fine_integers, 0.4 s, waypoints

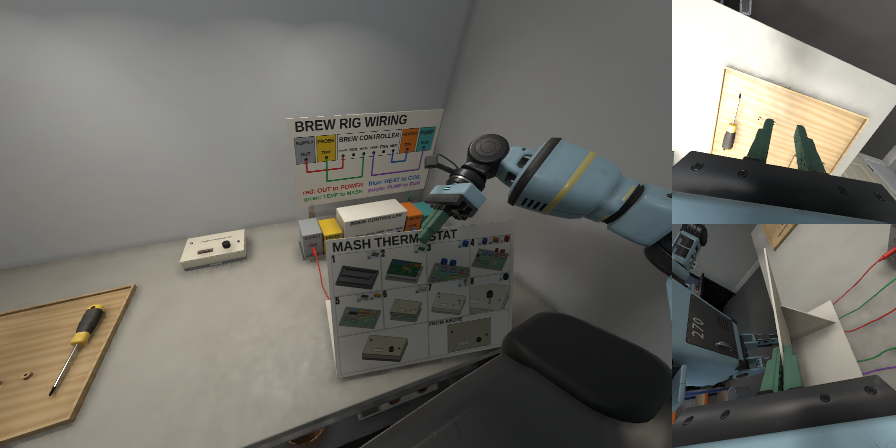R 403 -354 260, -15 76 -63, 85 -23 -48, 3. L 519 535 216, -1 1 -100, 0 100 1, 30. Base. Head -25 36. Camera 151 -37 554, 73 -34 -59, -42 -91 0
40278,-35405,25976,-19510,-11921,-3743,267,51912,53520,21565,29,-31358,-135,3000,0,0,0,-4367,6283

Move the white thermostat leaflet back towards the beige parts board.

40411,-34931,28777,-19491,-11886,-3715,45,51902,53505,21556,29,-31358,-133,3000,-7,5,0,-4363,6284
